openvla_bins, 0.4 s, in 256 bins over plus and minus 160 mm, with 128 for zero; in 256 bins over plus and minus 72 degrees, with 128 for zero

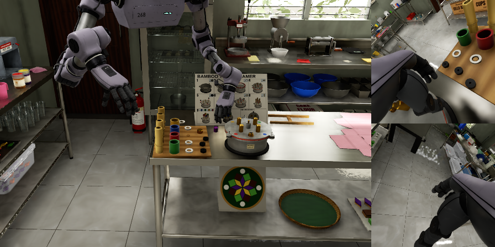R -212 -55 1035, 0 90 43, 89 19 -41, 96, tips 15 -12 123, 26 105 124, 5 106 125, -16 106 122, -40 102 103. L 174 -26 1616, -2 90 43, 41 -38 83, 43, tips 15 -18 124, 23 -76 125, 5 -76 125, -11 -40 66, -27 -38 59. Base. Camera 806, 0 -90 -43

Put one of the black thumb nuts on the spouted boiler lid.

128 128 128 128 128 128 255 128 128 128 128 128 128 128 128 128 128 128 128 128 128 128 112 141 138 128 154 140 114 128 128 128 128 128 128 128 128 128 128 128 128 128 128 128 128 128 128
